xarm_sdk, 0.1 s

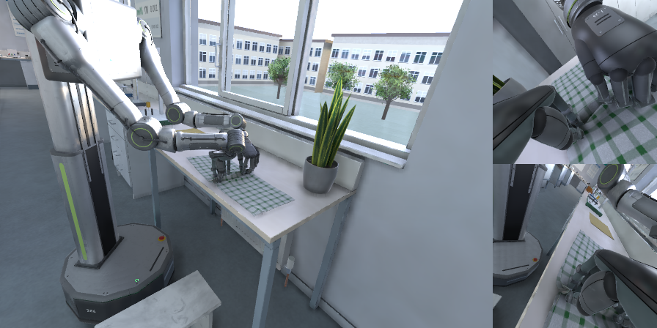R 577 -52 869, 3 4 -100, -57 82 1, 0, tips 19 46 148, 29 63 149, 5 62 150, -15 58 145, -32 59 130. L 682 40 871, -1 -4 -100, -64 77 -2, 0, tips 19 -45 149, 26 -62 150, 2 -60 149, -15 -57 145, -32 -60 129. Camera 738 -1000 1380, -4 91 -41, 99 8 9
right.set_servo_cartesian([576.8, -51.6, 868.5, 179.3, 2.6, -145.1])
right.set_gripper_position(0)
right.move_thumb(19.3, 45.5, 147.5)
right.move_index(28.8, 63.2, 148.6)
right.move_middle(4.5, 62.4, 149.7)
right.move_ring(-15.1, 58.3, 145.2)
right.move_little(-32.4, 59.4, 130.4)
left.set_servo_cartesian([682.1, 40.2, 871.1, -178.9, -1.9, -140.1])
left.set_gripper_position(0)
left.move_thumb(18.8, -45.1, 148.6)
left.move_index(25.8, -61.9, 150.2)
left.move_middle(1.7, -59.9, 149.4)
left.move_ring(-14.7, -57.3, 144.7)
left.move_little(-32.4, -60.0, 129.5)

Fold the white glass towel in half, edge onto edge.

right.set_servo_cartesian([577.7, -54.2, 874.3, 179.4, 2.4, -145.2])
right.move_thumb(23.4, 85.1, 127.4)
right.move_index(23.3, 43.7, 139.4)
right.move_middle(5.8, 48.3, 142.6)
right.move_ring(-14.9, 57.9, 144.9)
right.move_little(-33.1, 59.6, 130.3)
left.set_servo_cartesian([683.1, 40.6, 876.3, -179.0, -1.8, -140.2])
left.set_gripper_position(3)
left.move_thumb(23.6, -88.4, 126.7)
left.move_index(22.3, -36.2, 137.9)
left.move_middle(5.5, -47.2, 142.5)
left.move_little(-32.3, -59.9, 129.4)
